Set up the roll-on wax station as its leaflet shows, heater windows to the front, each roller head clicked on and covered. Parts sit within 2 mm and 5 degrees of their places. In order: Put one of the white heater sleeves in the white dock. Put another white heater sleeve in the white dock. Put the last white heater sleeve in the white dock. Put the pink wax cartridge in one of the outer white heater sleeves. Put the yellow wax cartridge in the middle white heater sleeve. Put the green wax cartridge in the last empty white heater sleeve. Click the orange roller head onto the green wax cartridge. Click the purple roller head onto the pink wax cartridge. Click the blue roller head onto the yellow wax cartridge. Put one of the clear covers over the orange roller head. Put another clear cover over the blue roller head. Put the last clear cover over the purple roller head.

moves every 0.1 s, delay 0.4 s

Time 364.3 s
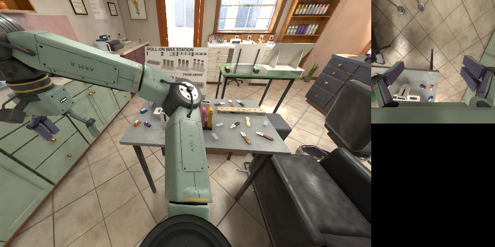C540 R416567313500600500400500500120e496545328

hold
B503501500
B512502500
B523504500
B534507500
B544509501
B553510501
B559511501
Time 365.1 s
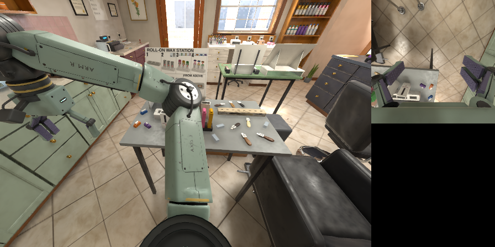C540 R416567313500600500400500500120e496545327

B561512500
B564513500
B562512500
B560511501
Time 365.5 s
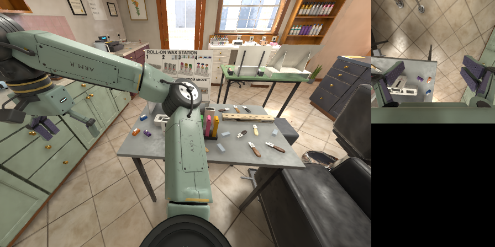C540 R416567313500600500400500500120e496545325

B557511501
B549510501
B540508500
B530506500
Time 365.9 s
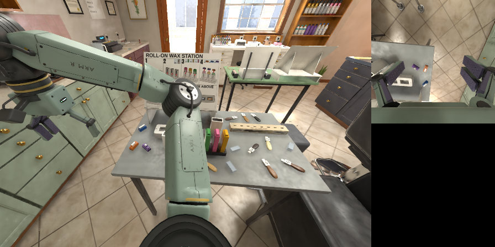C540 R416567313500600500400500500120e496545325

B519504500
B509502500
hold
hold
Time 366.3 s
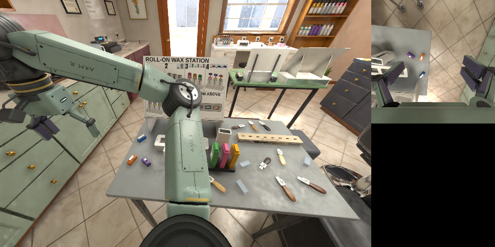C540 R416567313500600500400500500120e496545326

hold
hold
hold
hold
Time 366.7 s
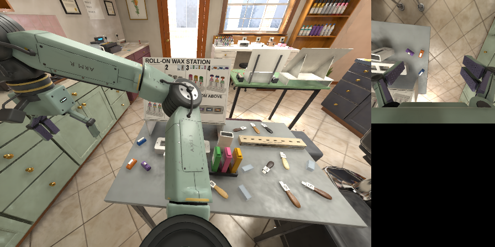C540 R416567313500600500400500500120e496545328

R513504503500509500460e521490496
R528509506500520500460e541486493
R541513508500529500460e552492492
R548516509500535500460e557500491
R552518510499539500460
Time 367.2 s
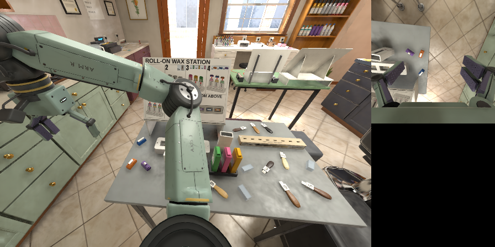C540 R416567313500600500400500500120e496545328

R553517510499539500460
R554517510499539500460
R554516509499539500468
R554516509500538499500
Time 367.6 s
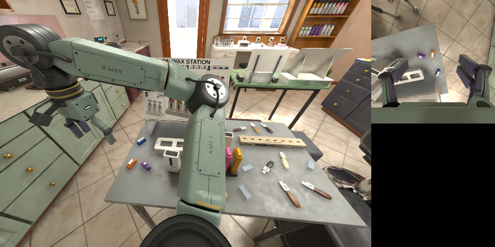C540 R432572316500600501408500539103e517542324

R554516510500538499500
R549516510500536499500
R543517508499532499500
R536517505499527499500
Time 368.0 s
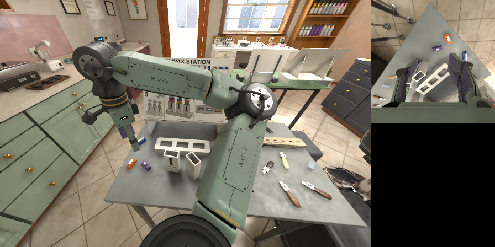C540 R455580321499600500446500584066e542544315

R527515503500521500500
R516511502500513500500
R507508501500508499500
R502504500
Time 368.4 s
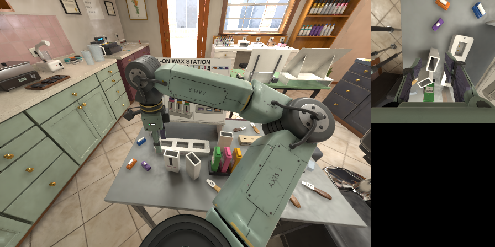C540 R477587325500600500497500600053e562546300

hold
hold
hold
R500511499500499500500
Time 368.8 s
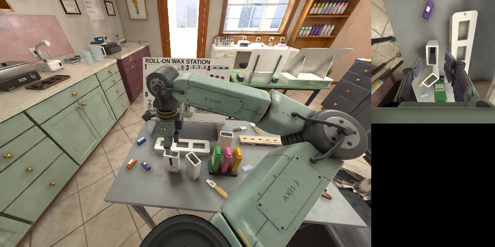C540 R485593325500600499520501598053e568547293

R499522499
R499528499500499500500
R499526499
R499521499
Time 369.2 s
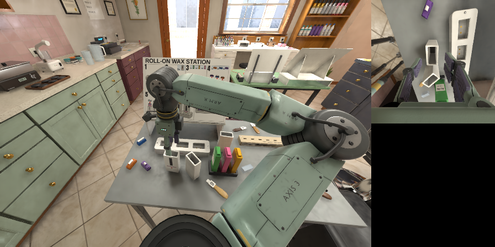C540 R485593325500600500521500598053e568547293

R499515500
R500508500
R500503500
hold
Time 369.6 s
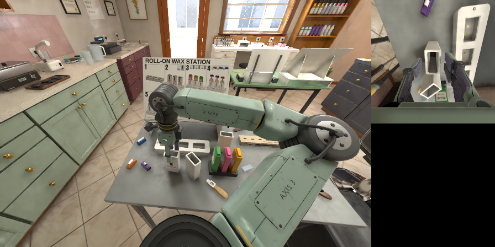C540 R485605325500600500520500598053e569552294

R500500500500500500460
R500499500500500500460
R500499500500500500460
R500500500500500500460
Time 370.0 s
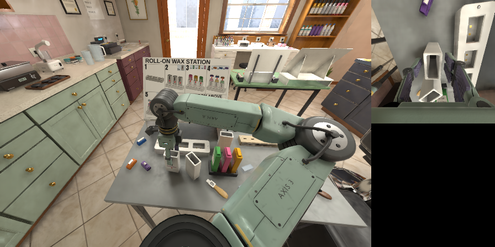C540 R485608325500600500520500598053e569553295

R500500500500500500463
hold
hold
hold
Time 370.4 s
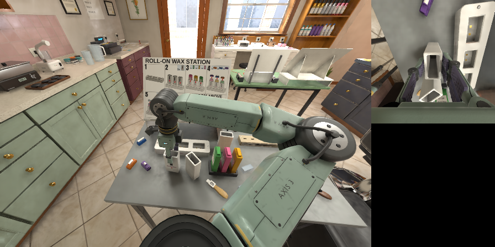C540 R485608325500600500520500598034e569553295

R500498500
R500487500
R500476500
R500471500
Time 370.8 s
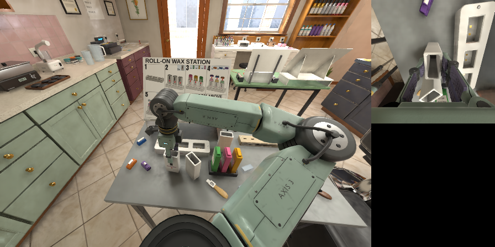C540 R485608325500600500520500598034e569553294

R499475499
R500484500
R500495500
hold
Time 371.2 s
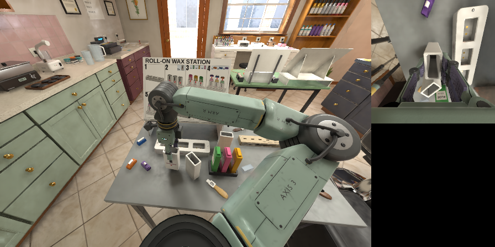C540 R485601325500600500520500598033e569551294

hold
R504496510500499500500
R508491521500498500500
R512488531500496500500
R514486538501495500500
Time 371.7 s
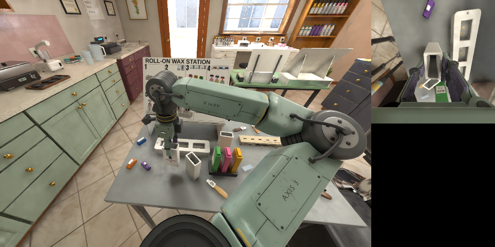C540 R484595325500600500520500598033e568548293

R515487541501495500500
R515489541501496500500
R512497533500497500500
R509503524501497500500
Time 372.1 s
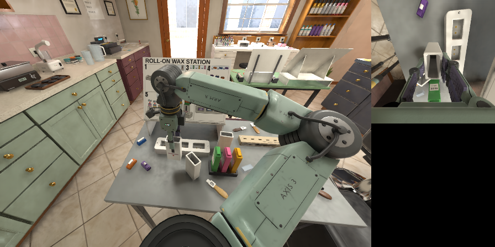C540 R488592333500600499516501599033e567549295

R505505514
R501504505
R500503501
R500503500
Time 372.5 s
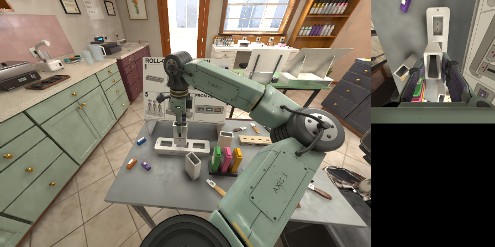C540 R494588349499600499510501599033e565550299

hold
R500501499
hold
hold
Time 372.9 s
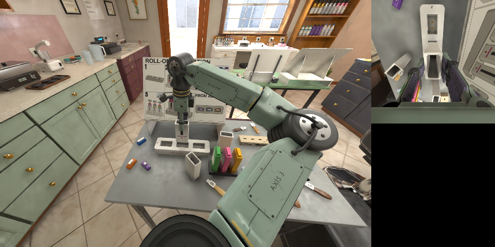C540 R495590353499600500509500600033e565552300

hold
R499507498
R499515496
R499517497
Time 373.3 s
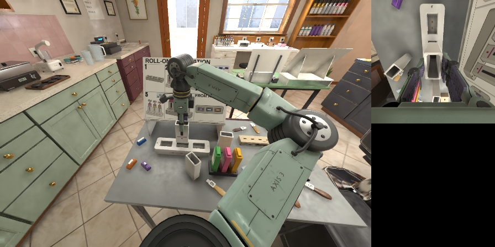C540 R495591353499600500509500600033e565552300

R499514499
R500513500
R500513500
R500513500499500500500
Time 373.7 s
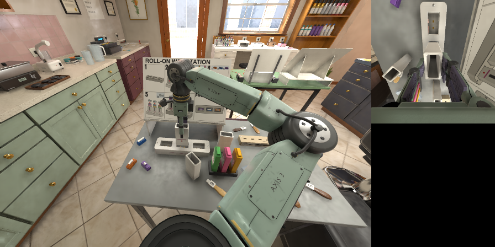C540 R495595352500600500509500600033e566554299

R500510500
R500506500
hold
hold
